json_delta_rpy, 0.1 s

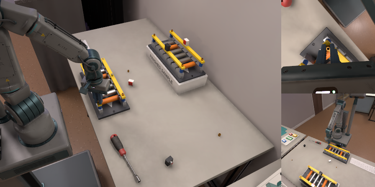R 343 -7 98, 0 0 -100, -78 62 0, 9. Base. Camera 234 -697 843, 29 63 -72, 91 -41 1

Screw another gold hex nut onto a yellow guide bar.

{"arm": {"position": {"x": 0.1, "y": 0.0, "z": 0.0}, "rotation": {"roll": 0.2, "pitch": 0.3, "yaw": -11.5}, "grip": 0.00}}
